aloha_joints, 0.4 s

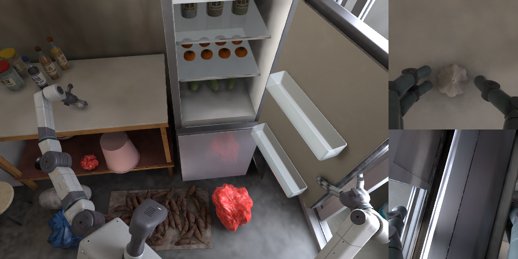R joints 130 46 -52 48 106 -71 -146, 928 -440 256, 71 60 -36, -70 65 -30, 126, tips 0 -75 146, 12 74 147, -12 74 147. L joints 135 81 -72 27 -103 81 -120, 588 921 36, 43 22 -87, 45 -90 0, 58, tips 0 38 145, 12 -38 147, -12 -37 146. Torso joints 6. Camera 241 -262 1167, 45 37 -81, 63 -78 0
[2.359, 1.410, -1.264, 0.480, -1.800, 1.406, -2.088, 0.46, 0.000, 0.038, 0.145, 0.012, -0.038, 0.147, -0.012, -0.037, 0.146, 2.272, 0.797, -0.916, 0.846, 1.853, -1.237, -2.544, 1.00, 0.000, -0.075, 0.146, 0.012, 0.074, 0.147, -0.012, 0.074, 0.147, 0.006]

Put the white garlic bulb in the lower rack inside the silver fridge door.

[2.308, 1.422, -1.266, 0.490, -1.755, 1.377, -2.086, 0.47, 0.000, 0.039, 0.145, 0.012, -0.038, 0.147, -0.012, -0.037, 0.146, 2.272, 0.796, -0.916, 0.845, 1.853, -1.237, -2.545, 1.00, 0.000, -0.075, 0.146, 0.012, 0.074, 0.147, -0.012, 0.074, 0.147, 0.006]
